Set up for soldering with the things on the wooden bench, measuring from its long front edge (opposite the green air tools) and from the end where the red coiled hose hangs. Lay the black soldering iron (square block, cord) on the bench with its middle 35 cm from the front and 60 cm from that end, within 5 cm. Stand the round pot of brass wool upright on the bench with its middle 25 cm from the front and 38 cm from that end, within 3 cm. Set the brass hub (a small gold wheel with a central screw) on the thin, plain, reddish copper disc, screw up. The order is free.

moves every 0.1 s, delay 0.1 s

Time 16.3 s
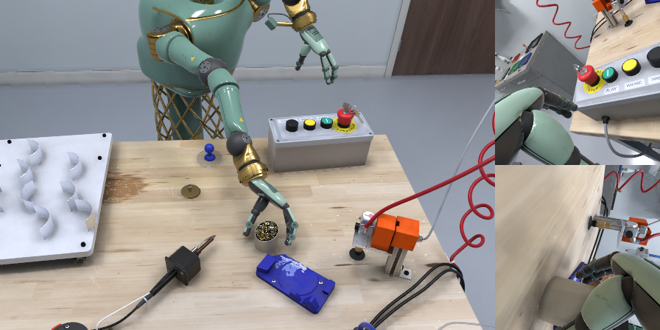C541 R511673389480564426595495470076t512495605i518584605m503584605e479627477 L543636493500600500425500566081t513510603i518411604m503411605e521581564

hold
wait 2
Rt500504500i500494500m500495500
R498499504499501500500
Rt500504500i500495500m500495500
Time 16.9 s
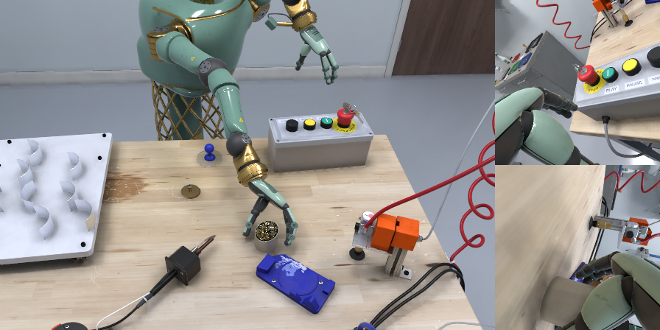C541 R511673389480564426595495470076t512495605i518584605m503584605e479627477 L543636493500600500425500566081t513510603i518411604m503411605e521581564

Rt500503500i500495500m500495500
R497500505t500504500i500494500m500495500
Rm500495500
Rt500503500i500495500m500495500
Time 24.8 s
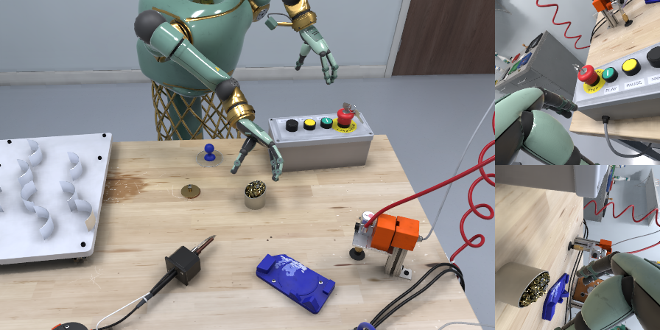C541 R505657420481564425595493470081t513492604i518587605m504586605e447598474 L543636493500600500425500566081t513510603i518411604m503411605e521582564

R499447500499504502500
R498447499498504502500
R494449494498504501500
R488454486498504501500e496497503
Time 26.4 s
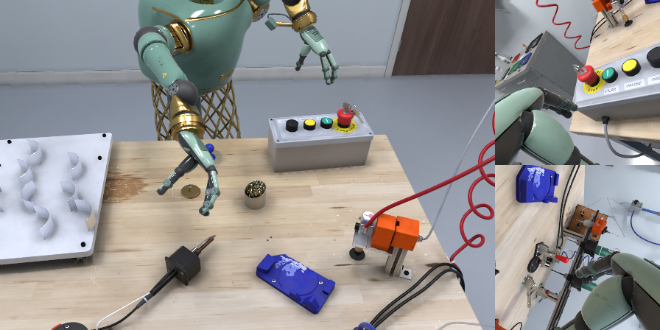C541 R473634377457553427586499449081t513492604i518586605m504587605e447605470 L543636492500600500425500566081t513510603i518411604m503411605e521581564

R498546502499502501500
R498540503499502501500
R498533503
R498527503
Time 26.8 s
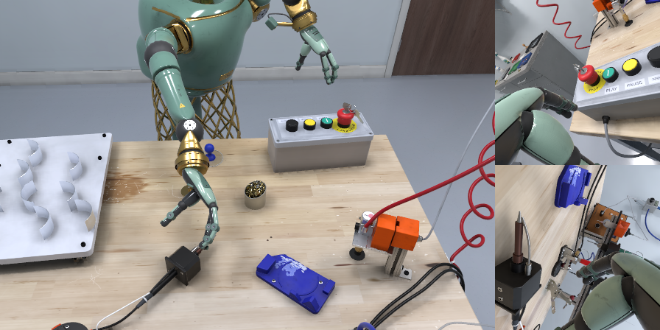C541 R472656375452550428584500445081t513492604i518586605m504587605e452612467 L543636493500600500425500566081t513510603i518411604m503411605e521581565

R498515503
R498504504
hold
hold
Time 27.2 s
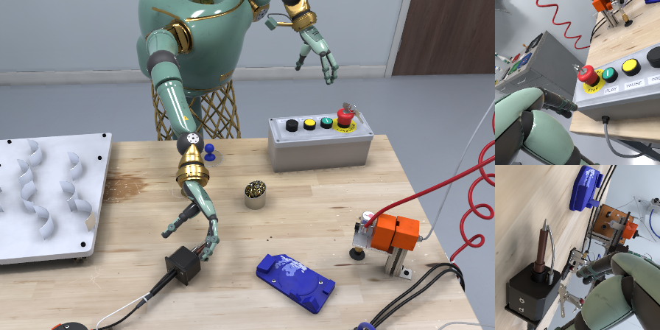C541 R472661375453551428583500445081t513492604i518586605m504587605e452617466 L543636493500600500425500566081t513510603i518411604m503411605e521581565

R499500505499501500500
hold
R498505503
R497513500
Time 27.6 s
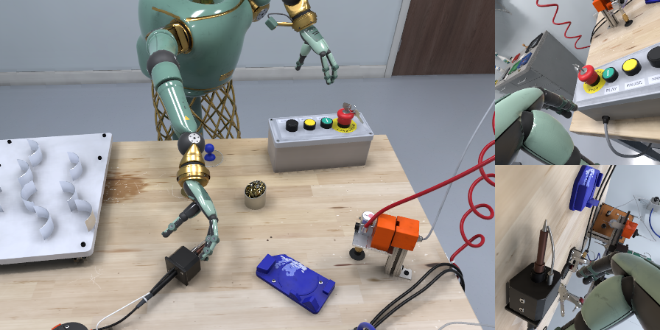C541 R472662375452550428583499444081t513492604i518586605m504587605e452617466 L543636493500600500425500566081t513510603i518411604m503411605e521581564

R496517498
R496518497500501500500
R496516499
R497513501499500501500
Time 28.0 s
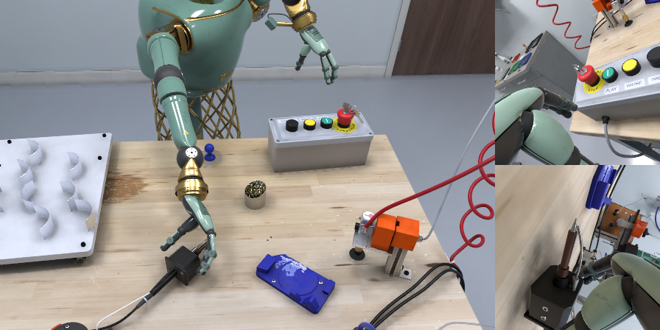C541 R470669372451550429582500443081t513492604i518586605m504587605e455626465 L543636493500600500425500566081t513510603i518411604m503411605e521581564

R497508503
hold
R498499505
hold
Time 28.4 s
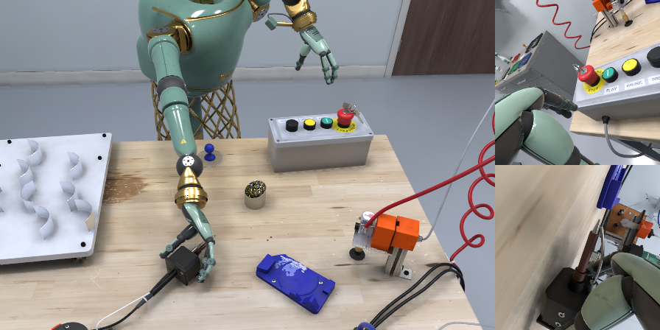C541 R470673371451549428583500444081t513492604i518586605m504587605e456633465 L543636493500600500425500566081t513510603i518411604m503411605e521581565

hold
hold
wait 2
Rt500506500i500497500m500496500
Ri500496500m500495500
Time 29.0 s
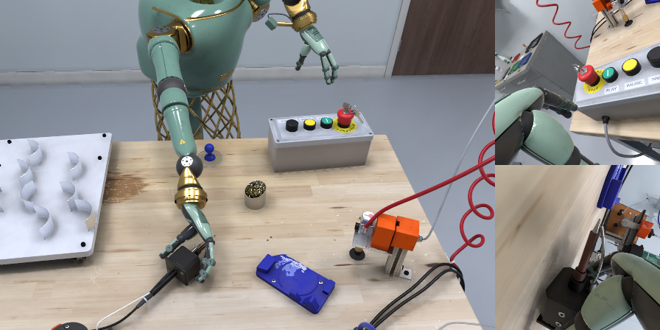C541 R470673371451549428583500443081t513492604i518586605m504587605e456633465 L543636493500600500425500566081t513510603i518411604m503411605e521581565

Rt500506500i500496500m500495500
Rt500505500i500496500m500495500
Rt500506500i500495500m500495500
Rt500506500m500495500
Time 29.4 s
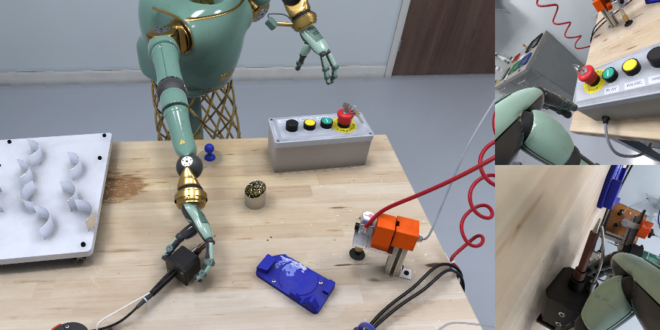C541 R470673371451549428583500443071t513499604i518582605m504582605e456633465 L543636493500600500425500566081t513510603i518411604m503411605e521581565

Rt500506500i500496500m500495500
Rt500506500i500495500m500495500
Rt500505500i500495500m500495500
Rt500505500i500495500m500495500
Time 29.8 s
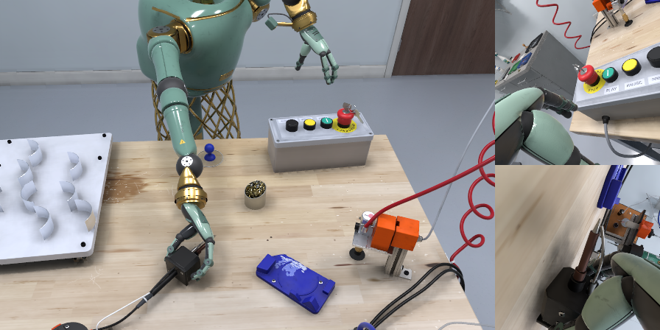C541 R470673371451549428583500443058t513506604i518576605m504575605e456633465 L543636493500600500425500566081t513510603i518411604m503411605e521581565

Rt500499500i500495500m500495500
R499499506i500495500m500495500
Ri500495500m500498500
Ri500495500m500501500
